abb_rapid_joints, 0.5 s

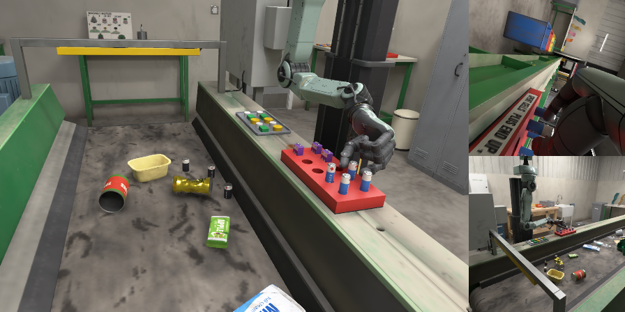R joints -94 -16 112 -51 -36 -21, 189 472 259, 83 42 -37, -44 90 3, 17, tips 20 31 148, 20 81 150, 8 52 89, -13 48 79. Torso joints 748. Base. Camera 681 1051 590, -30 -86 -41, -95 30 5
MoveAbsJ [-94.1,-15.9,112.0,-51.1,-35.8,-21.5], vmax, fine, tool0;
g_MoveTo 16.5;
Set_thumb [19.6,31.1,148.5];
Set_index [20.0,81.5,150.1];
Set_middle [8.1,51.9,89.0];
Set_ring [-13.4,48.1,79.4];
Set_torso [747.7];
Set_base [0.0,0.0,0.0];

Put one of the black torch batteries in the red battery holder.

MoveAbsJ [-94.1,-15.9,111.4,-51.6,-35.4,-20.8], vmax, fine, tool0;
g_MoveTo 16.3;
Set_thumb [19.5,31.2,148.5];
Set_index [20.0,81.6,149.4];
Set_middle [8.0,52.1,89.3];
Set_ring [-13.5,48.1,79.5];
Set_torso [790.7];
